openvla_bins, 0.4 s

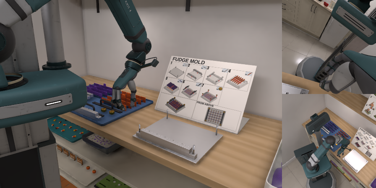R -53 44 842, 15 95 26, -83 26 -50, 27, tips 15 26 124, 23 68 125, 6 68 125. Base. Camera 1309, 0 -95 -33

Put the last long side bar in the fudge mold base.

127 128 129 128 128 128 72 128 128 128 128 128 128 128 128 128 117 128 122
